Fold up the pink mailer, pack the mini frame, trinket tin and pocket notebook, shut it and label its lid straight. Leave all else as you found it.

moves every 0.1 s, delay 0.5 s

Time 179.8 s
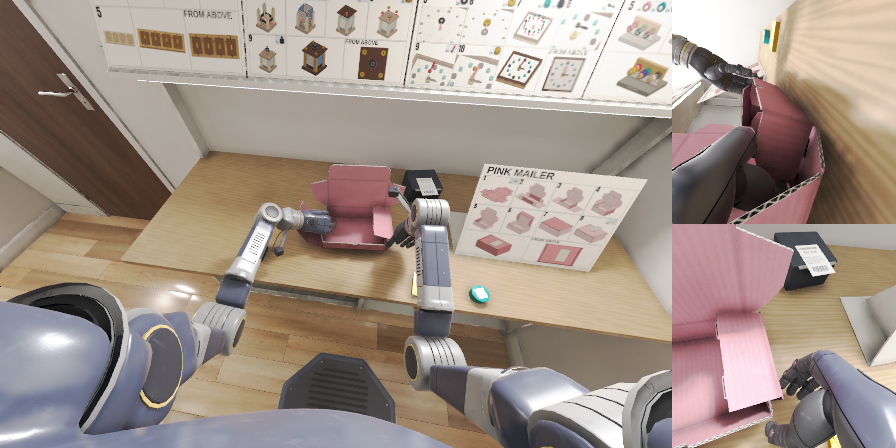C553 R543659346466594499570526567041t515519625i521575625m504575626r487576622l473577610e545632255 L490670372527574562405510529000t514457622i519445625m505447624r489457556l478458551e437629276

R501500509 Lt503466480i497520490
hold
hold
Ri500499500 Li495517492
hold
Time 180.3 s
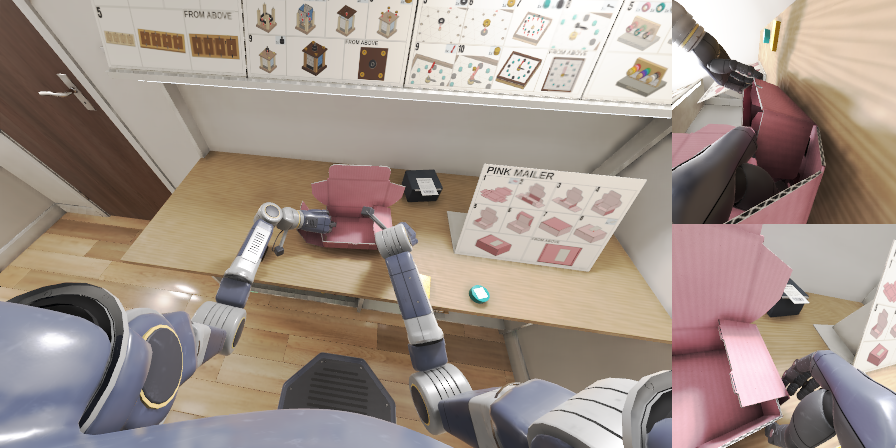C553 R542661349486597518576500565041t515519625i521575625m504575626r487576622l473577610e546634249 L490669372527574562405510529000t515457622i522445626m505447624r489457556l478458551e437629276

R500500501
R500500503i501498500 Li497520490
R500500505500499500500t501501500
R500500505500498500500
R500500504 L501507497500501501500
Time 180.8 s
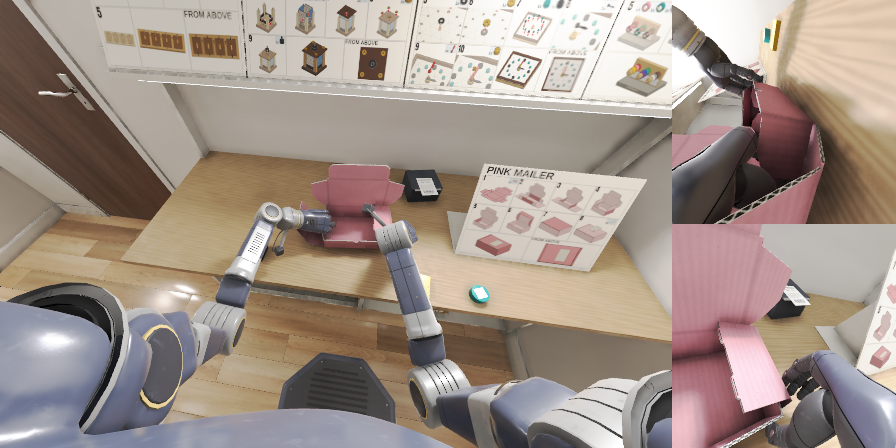C553 R542660350485597518576500565042t514518625i521575625m504575626r487576622l473577610e546633250 L490669372527574562405510529000t514457622i522445626m506447624r489457556l478458551e437629276

Rt502502500 L501507497503501501500
Rt502502499 L501507497505500500500
L501507496506500500500
L501507497507501500500
L501508497507501500500
